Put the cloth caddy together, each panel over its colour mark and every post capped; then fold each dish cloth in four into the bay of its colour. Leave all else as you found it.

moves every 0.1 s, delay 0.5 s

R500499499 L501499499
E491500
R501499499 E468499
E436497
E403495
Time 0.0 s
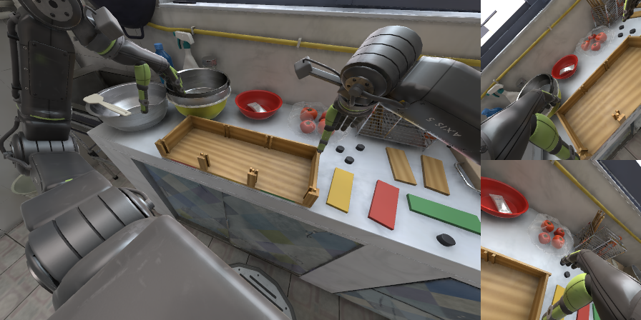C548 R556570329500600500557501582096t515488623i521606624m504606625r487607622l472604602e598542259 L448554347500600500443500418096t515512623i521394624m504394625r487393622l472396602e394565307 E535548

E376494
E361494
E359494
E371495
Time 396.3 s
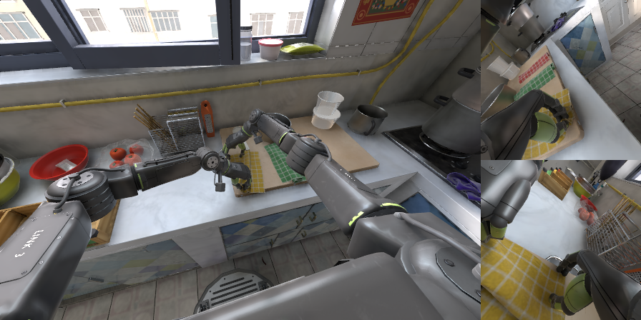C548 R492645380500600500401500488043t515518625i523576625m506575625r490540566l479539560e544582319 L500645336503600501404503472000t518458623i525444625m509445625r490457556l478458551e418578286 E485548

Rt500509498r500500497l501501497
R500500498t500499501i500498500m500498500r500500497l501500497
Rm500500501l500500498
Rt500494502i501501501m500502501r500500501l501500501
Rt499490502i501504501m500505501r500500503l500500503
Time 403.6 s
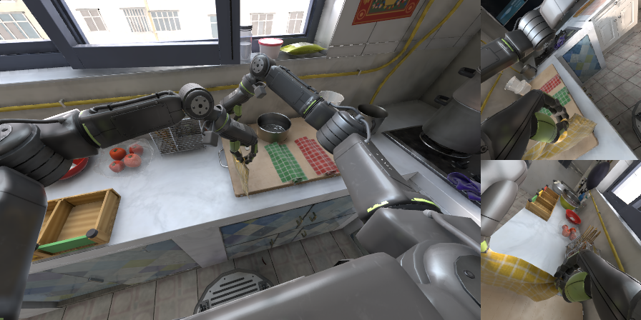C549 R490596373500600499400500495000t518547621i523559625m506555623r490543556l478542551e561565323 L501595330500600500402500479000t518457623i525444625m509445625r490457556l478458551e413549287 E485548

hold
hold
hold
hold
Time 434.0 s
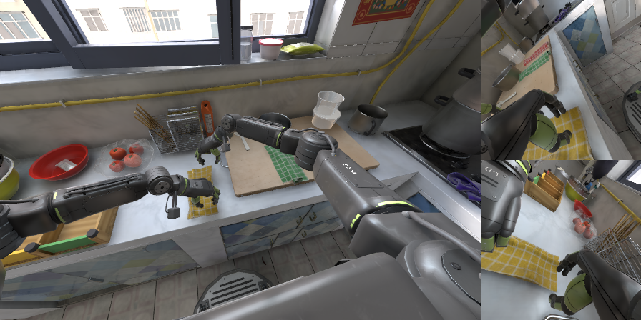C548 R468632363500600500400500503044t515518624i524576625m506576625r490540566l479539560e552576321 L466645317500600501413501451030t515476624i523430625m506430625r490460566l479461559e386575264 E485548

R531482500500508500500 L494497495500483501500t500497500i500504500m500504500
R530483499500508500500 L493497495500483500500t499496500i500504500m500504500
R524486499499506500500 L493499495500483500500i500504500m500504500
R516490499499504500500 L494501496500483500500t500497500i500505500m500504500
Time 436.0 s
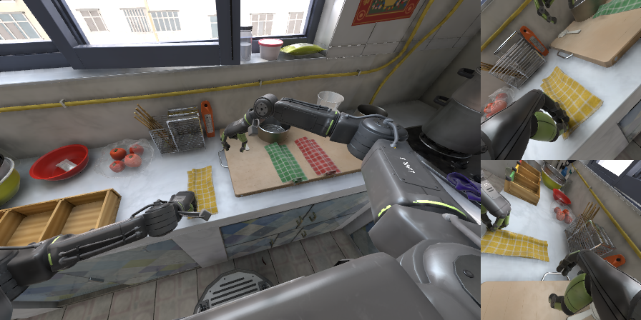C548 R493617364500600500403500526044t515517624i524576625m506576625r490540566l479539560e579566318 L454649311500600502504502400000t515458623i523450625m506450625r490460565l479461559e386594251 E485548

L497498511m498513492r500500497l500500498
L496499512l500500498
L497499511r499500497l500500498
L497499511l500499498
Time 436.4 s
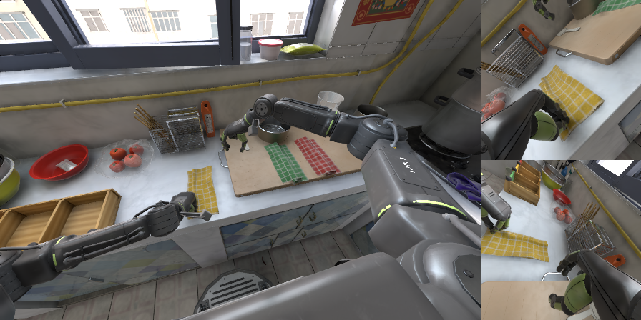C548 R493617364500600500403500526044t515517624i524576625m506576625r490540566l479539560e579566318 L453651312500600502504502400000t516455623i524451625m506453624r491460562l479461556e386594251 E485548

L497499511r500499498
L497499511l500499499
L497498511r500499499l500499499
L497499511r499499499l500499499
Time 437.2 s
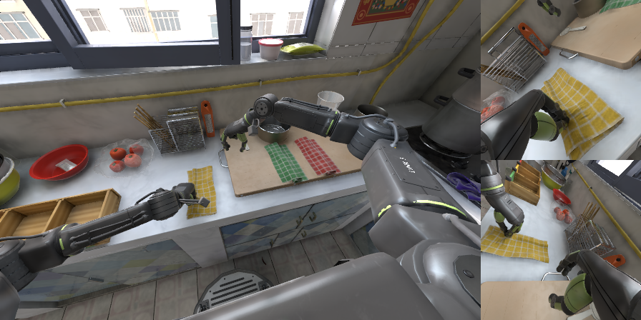C548 R493617364500600500403500526044t515517624i524576625m506576625r490540566l479539560e579566318 L450650323500600502504502400000t516455623i523450625m506453624r490459557l479459552e387592255 E485548

L497498511
L497499511
L497499511
L498499511e503496507
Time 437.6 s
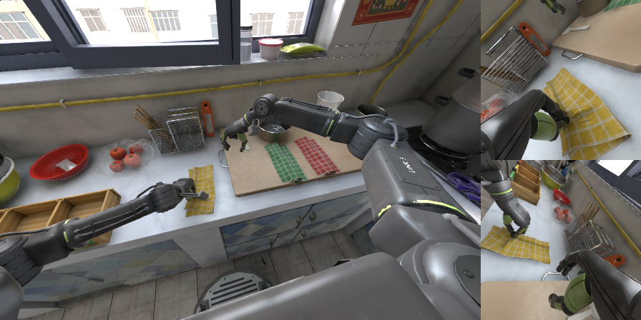C548 R493617364500600500403500526044t515517624i524576625m506576625r490540566l479539560e579566318 L449651328500600502504502400000t516455623i523450625m506453624r490458556l478458551e388591257 E485548

L497499512
L497499511
L497498509
L498498507
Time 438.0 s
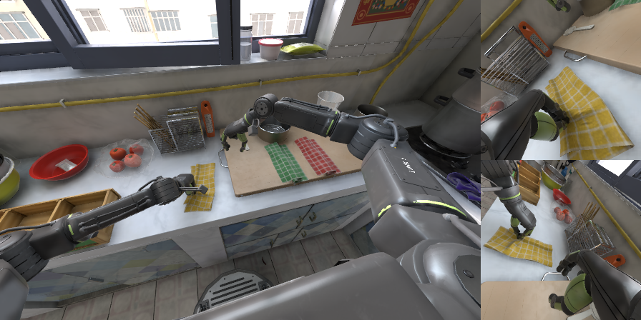C548 R493617364500600500403500526044t515517624i524576625m506576625r490540566l479539560e579566318 L448651333500600502504502400000t516455623i523450625m506453624r490457556l478458551e390591259 E485548

hold
hold
hold
hold
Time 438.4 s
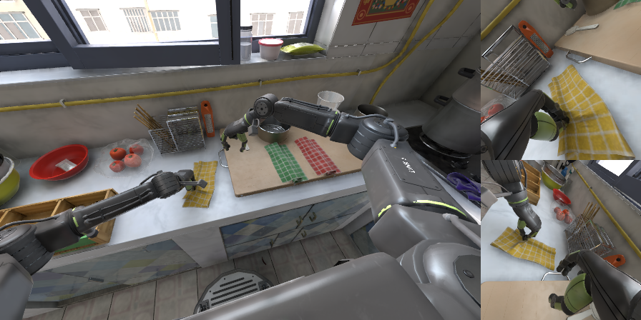C548 R493617364500600500403500526044t515517624i524576625m506576625r490540566l479539560e579566318 L446650338500600502504502400000t516455623i523450625m506453624r490457556l478458551e391589261 E485548

hold
R499499499 L499500499
hold
R499499499
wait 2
L501499496
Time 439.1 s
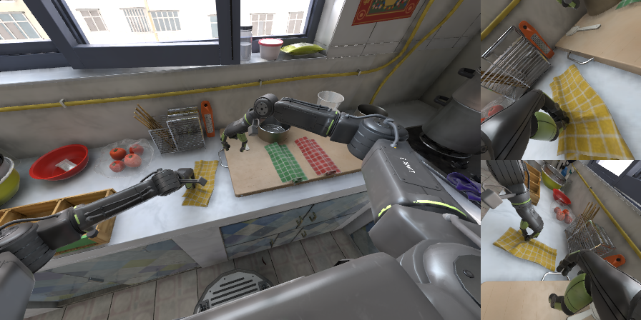C548 R493617364500600500403500526044t515517624i524576625m506576625r490540566l479539560e579566318 L446650339500600502504502400000t516455623i523450625m506453624r490457556l478458551e391589262 E485548

L501499493
L502499491
L502499490
L502499488
L502499488
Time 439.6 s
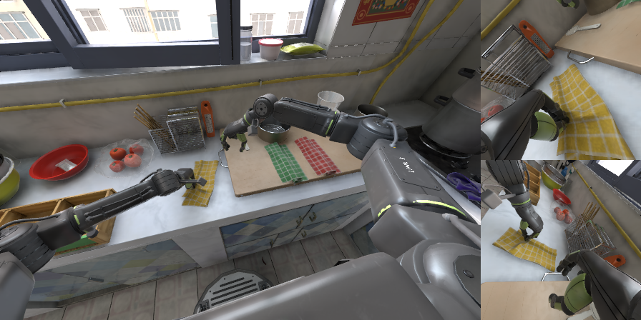C548 R492617364500600500403500526044t515517624i524576625m506576625r490540566l479539560e579566318 L446651339500600502504502400000t516455623i523450625m506453624r490457556l478458551e391590262 E485548

L502499488
L502498488
L503498488
L502498489
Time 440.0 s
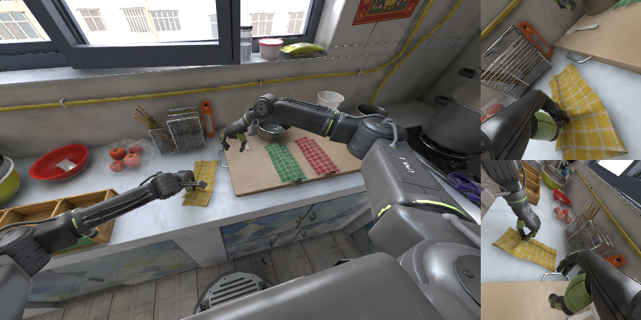C548 R492617364500600500403500526044t515517624i524576625m506576625r490540566l479539560e579566318 L447651335500600502504502400000t516455623i523450625m506453624r490457556l478458551e390590260 E485548

L502499489e497498498
L502499489
L502499489
L502499488
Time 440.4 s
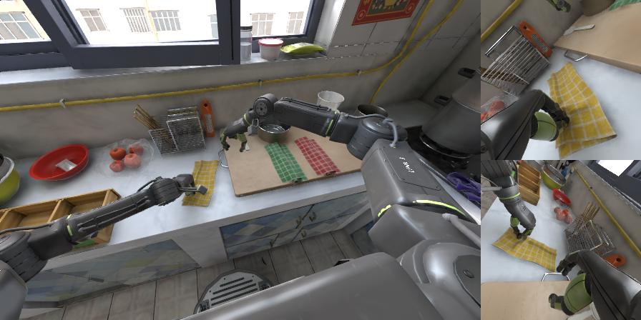C548 R492617364500600500403500526044t515517624i524576625m506576625r490540566l479539560e579566318 L448650330500600502504502400000t516455623i523450625m506453624r490457556l478458551e389591257 E485548

L502499488
L502500488i495516492
L501500489i495517492
L502499488
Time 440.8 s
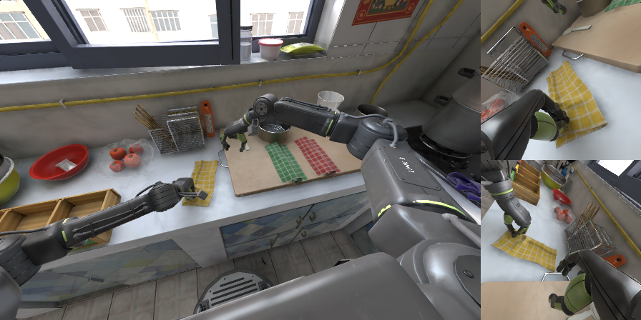C548 R492617364500600499403500526044t515517624i524576625m506576625r490540566l479539560e579566318 L449650326500600502504502400000t516455623i523450625m506453624r490457556l478458551e387591256 E485548

L502499488
L502499488
L502499488
L502499489i494515492
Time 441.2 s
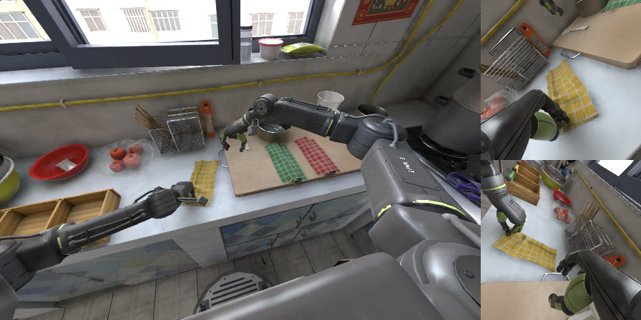C548 R492617364500600500403500526044t515517624i524576625m506576625r490540566l479539560e579566318 L450650321500600502504502400000t516454623i525451625m506453624r490457556l478458551e386592254 E485548

L501499491
L501499493
Li494514493
hold
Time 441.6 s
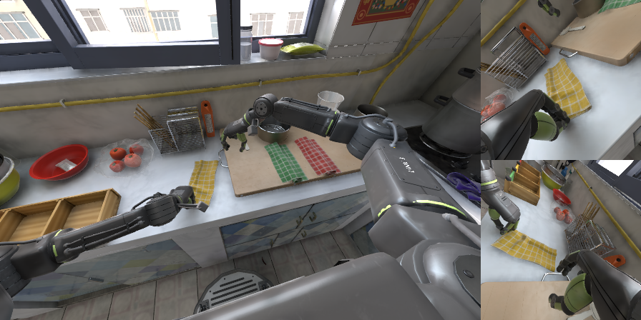C548 R492617364500600500403500526044t515517624i524576625m506576625r490540566l479539560e579566318 L451650316500600502504502400000t516454622i524451625m506453624r490457556l478458551e385592252 E485548

L500499499
hold
Li495516492
L501497500
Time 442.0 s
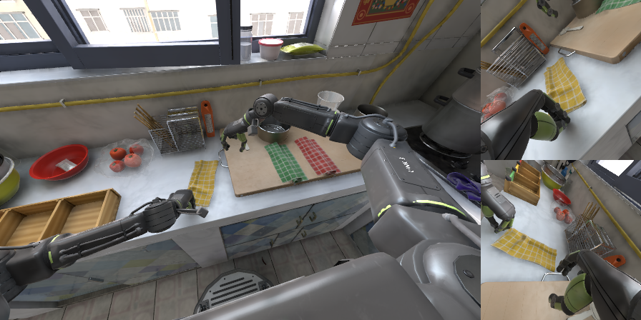C548 R492617364500600500403500526044t515517624i524576625m506576625r490540566l479539560e579566318 L451650313500600502504502400000t516454622i525452625m506453624r490457556l478458551e385593250 E485548

L501494501
L501489503t502481491i496510495m499507495r500501502l500501501
L501487505t500497498i498500498m500497499r500501504l501502505e500492508
Re499496501 L502487509t499512502i499489501m500488501r500502508l501503506
L503490512t499511502i499492501m500491501r500501505l500501505
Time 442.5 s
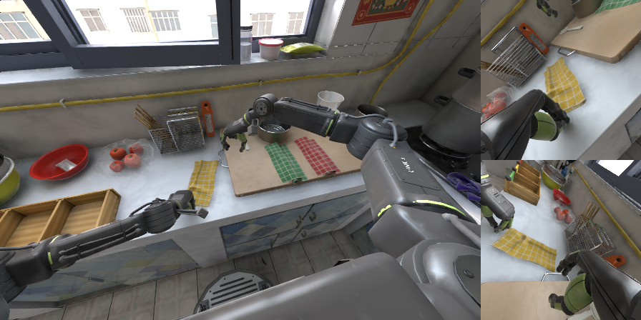C548 R492617364500600500403500526044t515517624i524576625m506576625r490540566l479539560e579566318 L451650313500600502504502400000t516454622i525452625m506453624r490457556l478458551e385593250 E485548

L504494519t499516503i499488501m500487502l500500502
L504498525t500508501i499494500m500494501r500500502l500500502
L504499529500501500500t500510500i499490500m500491500
L504500529t500504500i500496500m500497500r500500502
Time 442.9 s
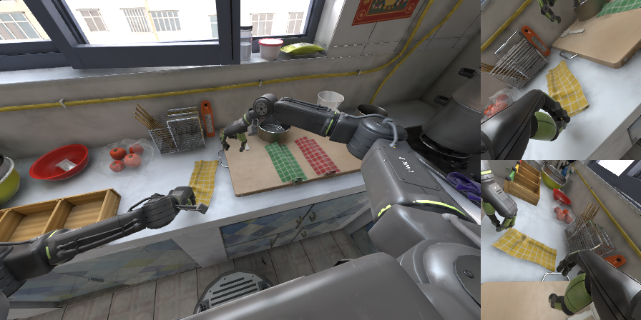C548 R492617364500600499403500526044t515517624i524576625m506576625r490540566l479539560e579565318 L451645316500600502504502400000t516455622i525448625m506448624r490458560l479461555e385590253 E485548

L504500528t500508500i500491500m500492500l501500502
L504499528t500504500i500496500m500496500r500501501
L504499529t500509500i500492500m500491500r500501501e514496517
L504500529501501500500t500504500i500497500m500496500e515496517
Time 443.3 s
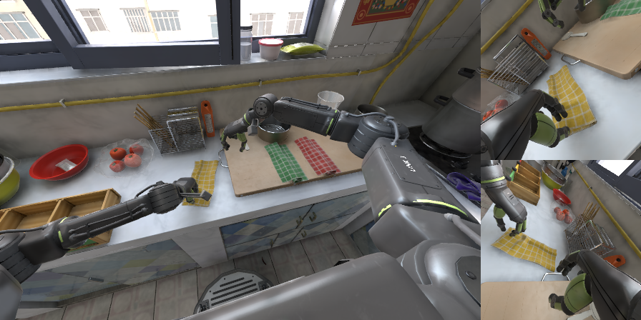C548 R492617364500600500403500526044t515517624i524576625m506576625r490540566l479539560e579565318 L453644326500600501503501400019t515470625i523436625m506436625r490459564l478461558e389590259 E485548

L503501526t500508500i500493500m500493500e514498514
L503502520e512500511
L502501511
L500502504
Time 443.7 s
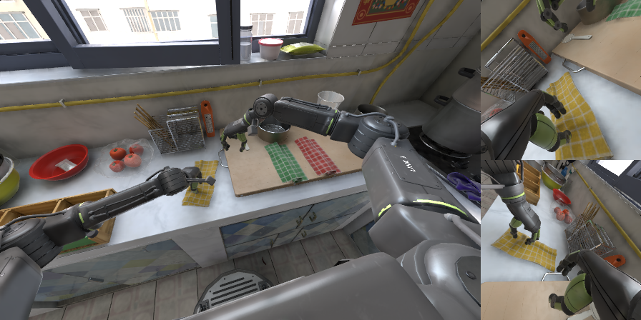C548 R492617364500600500403500526044t515517624i524576625m506576625r490540566l479539560e579565318 L455645339500600501503501400034t515477625i524428626m506428625r490460566l479461560e395589266 E485548

L499504500
L499505498
L500505498
L500505499
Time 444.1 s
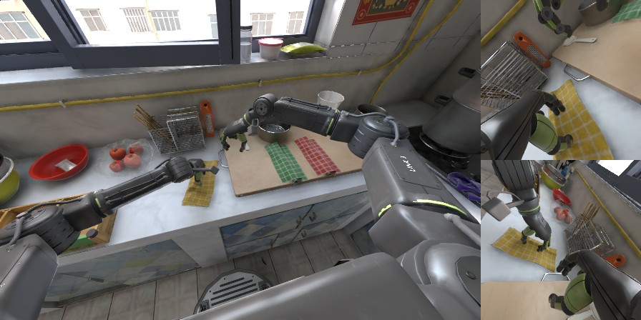C549 R492617364500600499403500526044t515517624i524576625m506576625r490540566l479539560e579565318 L456646348500600501502501400048t514485625i524422626m506422625r490460566l479461560e400588271 E485548

L501505499
L500505499
L500505499
L500505499
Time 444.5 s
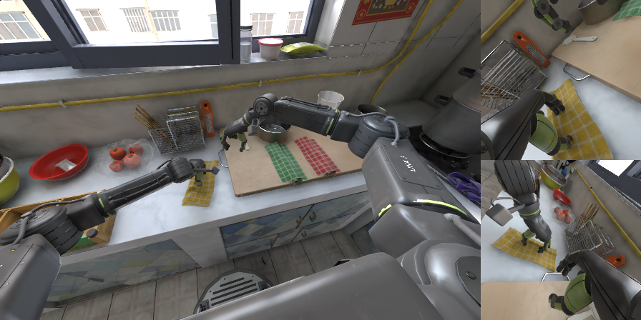C548 R493617364500600500404500526044t515517624i524576625m506576625r490540566l479539560e579565318 L456648348500600502502502400048t514485625i524422626m506421625r490460566l479461560e400589271 E485548

L500503499
L499503498
Lt501499500
Lt502499500
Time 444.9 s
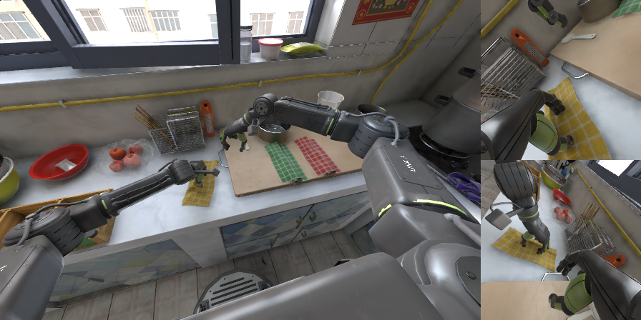C548 R492617364500600500403500526044t515517624i524576625m506576625r490540566l479539560e579565318 L456651348500600502502502400049t514485624i524422626m506421625r490460566l479461560e401591270 E485548

hold
hold
hold
Li500501500
L499502498t501492499i500504499m500504499r500500499l500500499
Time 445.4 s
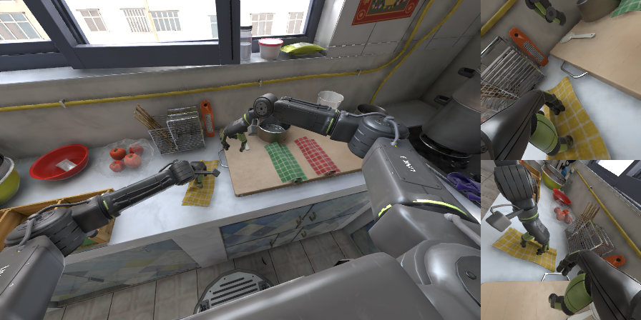C548 R492617365500600500403500526044t515517624i524576625m506576625r490540566l479539560e579565319 L456651349500600502502502400049t514485624i524422626m506421625r490460566l479461560e401591271 E485548

Lt502484498i499508499m500507498r500500497l500500497
Lt502480497i499510499m500509498l501500497
Lt502482497i499509499m500509499r500500497
L499501499t501491498r500500497l501499497
Lt500499501i500504500
Lt499504502m500501501r500500497l500500498
Lt499505502i501500501l500500498
Lt499506501i501498501m500499501r499500500l501500500
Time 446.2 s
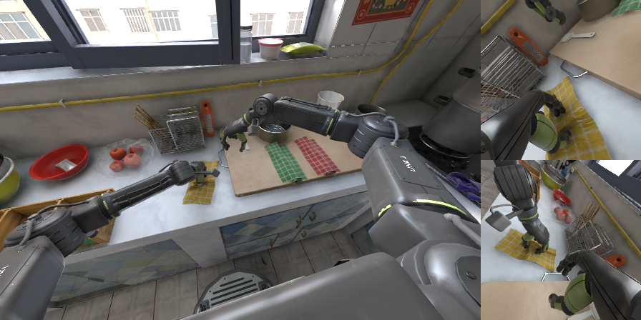C548 R492617364500600499403500526044t515517624i524576625m506576625r490540566l479539560e579565318 L456651348500600502502502400024t516469622i523430625m506429623r490460563l479461557e401591270 E485548

Lt499509502i501495501m500496501r500499503l500500502
Lt499511502i501493501m500494501r500500504l500500505
Lt500510502m500494501r500501503
Lt500510501i500495500m500496501r500501503l500500503
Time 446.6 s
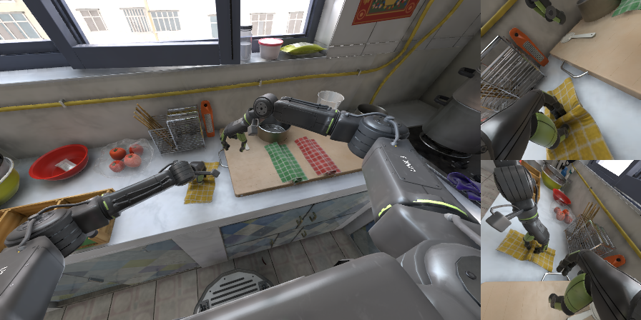C548 R492617364500600500403500526044t515517624i524576625m506576625r490540566l479539560e579565318 L456651349500600502502502400017t516466622i523435624m506434624r490460560l479460554e401591270 E485548

Lt500509501m500497501r500500502
Lm500498500
Lt501501500m501500500r500499501
Lt501492499i500503500m500504499
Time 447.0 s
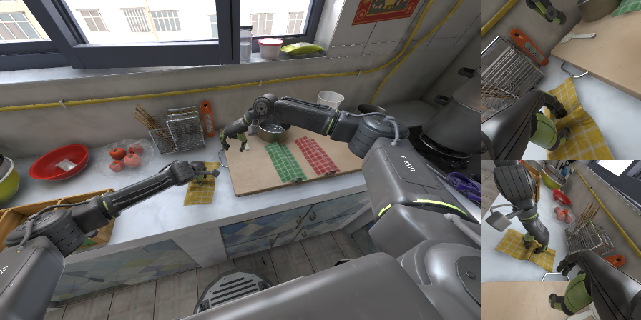C548 R492617364500600500403500526044t515517624i524576625m506576625r490540566l479539560e579565318 L456651349500600502502502400028t515473624i524430625m506429625r490460563l479461557e401591271 E485548

Lt502485497i499507499m500507498r500499498l500500498
Lt502478494i499511498m499510497r500500497
Lt502478493i499511497m499510496l501500497
Lt501487496i499508498m500507498r500500497
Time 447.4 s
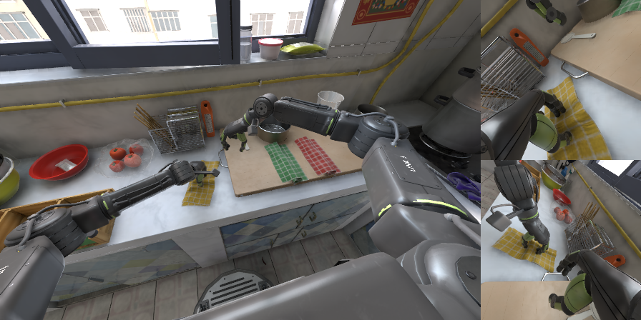C548 R492617364500600500403500526044t515517624i524576625m506576625r490540566l479539560e579565318 L456651349500600502502502400037t515478624i524426625m507427625r490460565l479461559e401591271 E485548

Lt500498500i500502500m500503500r500500497l501499498
Lt499505503i500500501m500501501l500500498
Lr500500497l500500498
Lt499506503m500500501l500500498
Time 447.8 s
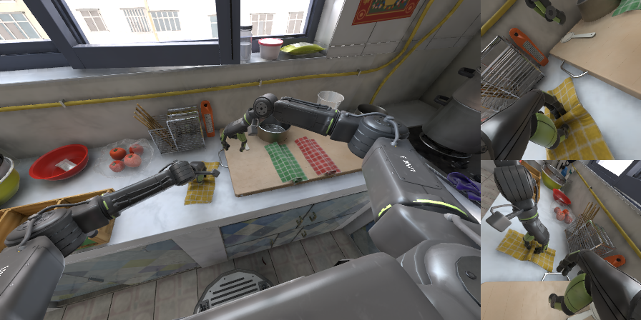C548 R492617364500600499403500526044t515517624i524576625m506576625r490540566l479539560e579565318 L456651349500600502502502400007t517458619i523436623m506436622r490460563l479461557e401591270 E485548

Lt499502501m500501500r500499497l500499498
Lt499502501i501500501m500501501l500499498
Lt500496499i500503500m500503500r499498499l500499499
Lt501489496i500506499m500507498
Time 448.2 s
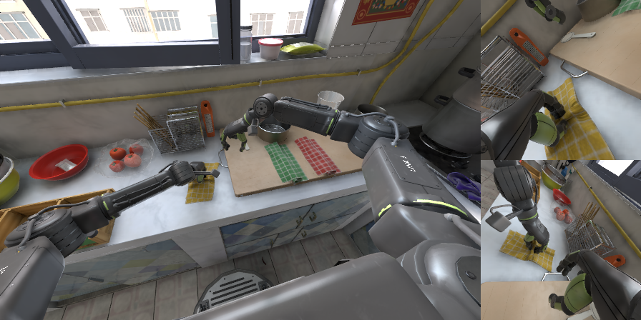C548 R492617364500600500403500526044t515517624i524576625m506576625r490540566l479539560e579565318 L456651349500600502502502400007t516459621i523437624m506437623r490460560l479460554e401591270 E485548

Lt502479491i499511496m500511495
Li499511496m500511495r500499499l500500499
Lt502480490i498511496m500512495
Lt502479490i498512496l500499499
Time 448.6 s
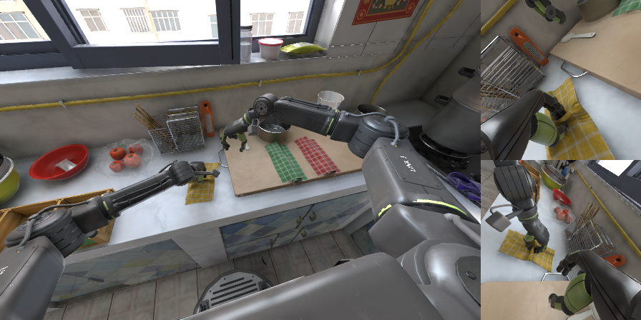C548 R492617364500600500403500526044t515517624i524576625m506576625r490540566l479539560e579565318 L456651349500600502502502400008t516461622i523438624m506438624r490459557l478459552e401591270 E485548

Lt502478489m499513495
Li498514495m498513494
Lt502477488m498514494
hold
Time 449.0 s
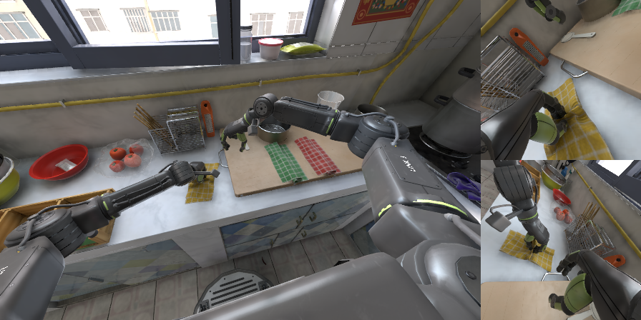C548 R492617364500600500403500526044t515517624i524576625m506576625r490540566l479539560e579565318 L456651348500600502502502400000t517456620i523441624m506441623r490457556l478459551e401591270 E485548

Li498515495
Lm501514493
Lt503476488
Li498515494m500514493
Lt502475487
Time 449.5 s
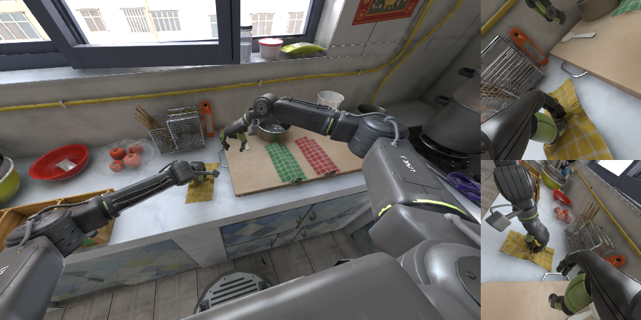C548 R492617364500600500403500526044t515517624i524576625m506576625r490540566l479539560e579565318 L456651349500600502502502400000t517455621i523441624m505442624r490457556l478458551e401591270 E485548

Li498516494m498515493
hold
L499501499t502475487
L499499499
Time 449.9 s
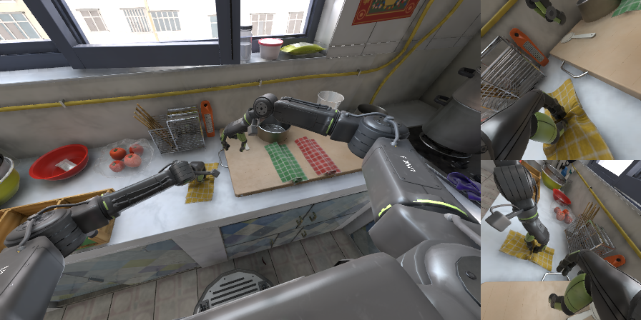C548 R492617364500600500403500526044t515517624i524576625m506576625r490540566l479539560e579565318 L456651349500600502502502400000t517456621i522441625m507443625r490457556l478458551e401591270 E485548

L499496498t502474486
L500493498i498517493m498515492
L500490499
L500488500
L500486499
L500484499
L500482500e497489503
L500480500
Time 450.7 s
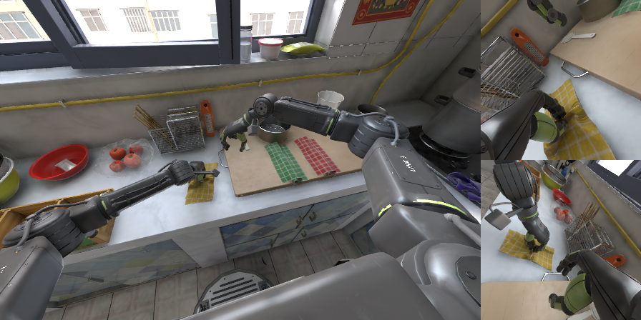C548 R492617364500600499403500526044t515517624i524576625m506576625r490540566l479539560e579565318 L456650348500600502502502400000t517456622i522441625m505443625r490457556l478458551e400590270 E485548

L500479499
L500479498
L500479498
L499479499
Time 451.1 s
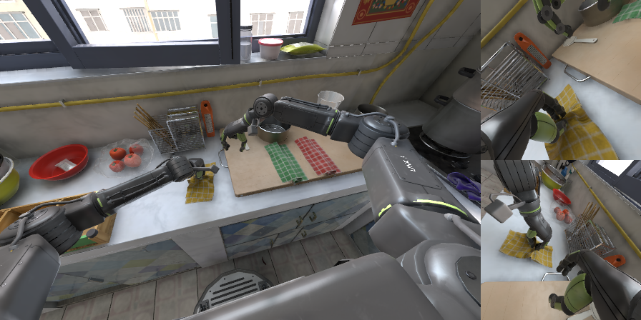C548 R492617364500600500403500526044t515517624i524576625m506576625r490540566l479539560e579564318 L456644348500600502502502400000t517455622i523441625m504444624r490457556l478458551e399587271 E485548

L499478499
L500479498
L500479498
L500478499
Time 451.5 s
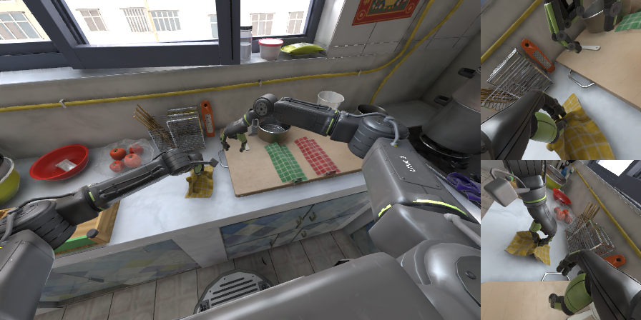C548 R492617364500600499403500526044t515517624i524576625m506576625r490540566l479539560e579565318 L456635348500600502502502400000t517455622i523441625m504444624r490457556l478458551e398584272 E485548

L500481499e499489504
L500485499e499490503
L500491499
hold
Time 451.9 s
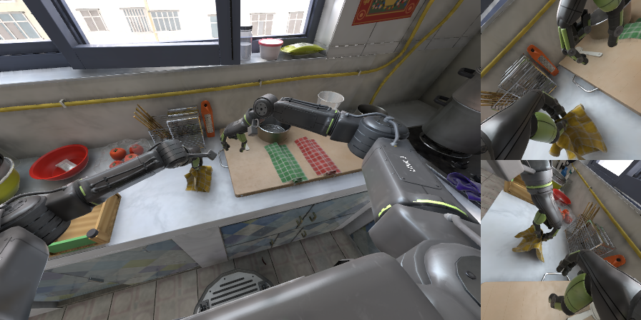C548 R492617364500600499403500526044t515517624i524576625m506576625r490540566l479539560e579565318 L456627348500600502502502400000t517455622i523441625m504444624r490457556l478458551e397580273 E485548

hold
L500499499
hold
hold
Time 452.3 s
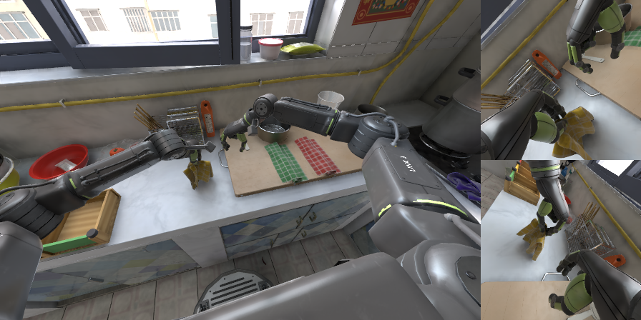C548 R492617364500600500403500526044t515517624i524576625m506576625r490540566l479539560e579565318 L456620348500600502502502400000t517455621i523441625m504444624r490457556l478458551e396576274 E485548

hold
hold
hold
hold
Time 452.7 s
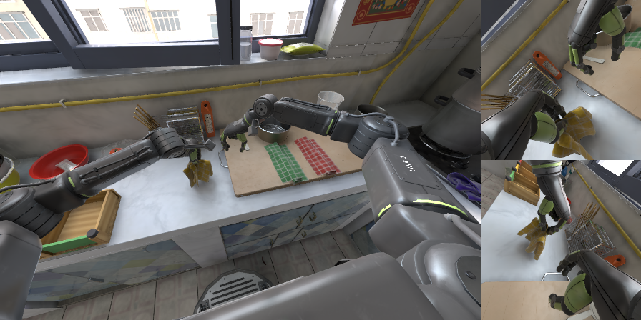C548 R492617364500600499403500526044t515517624i524576625m506576625r490540566l479539560e579565318 L456620348500600502502502400000t517455621i523441625m504444624r490457556l478458551e396576274 E485548

hold
hold
hold
hold
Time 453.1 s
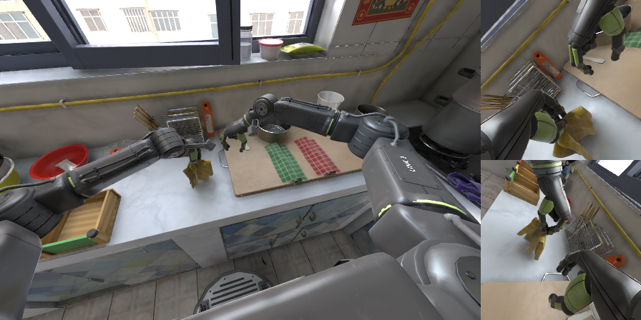C548 R492617364500600499403500526044t515517624i524576625m506576625r490540566l479539560e579565318 L456620348500600502502502400000t517455621i523441625m504444624r490457556l478458551e396576274 E485548

hold
hold
hold
hold
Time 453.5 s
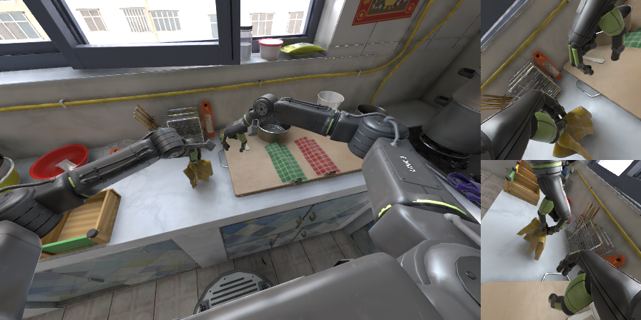C548 R492617364500600500403500526044t515517624i524576625m506576625r490540566l479539560e579565318 L456620348500600502502502400000t517455621i523441625m504444624r490457556l478458551e396576274 E485548

hold
hold
hold
hold
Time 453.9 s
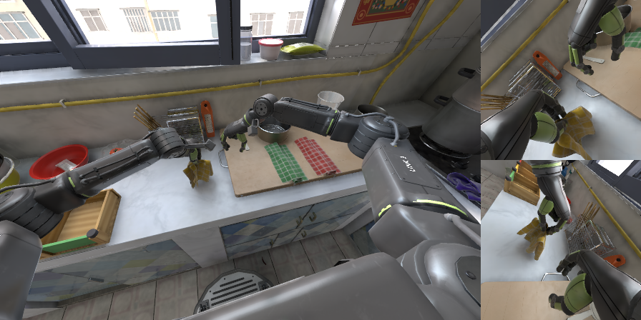C548 R492617364500600500403500526044t515517624i524576625m506576625r490540566l479539560e579565318 L456620348500600502502502400000t517455621i523441625m504444624r490457556l478458551e396576274 E485548

L498496497
L495493495
L491489491500499500500
L487485487
L484480484499499500500
L481478482499499500500
L480478481499499500500
L479479481499499500500
L478481481499499500500
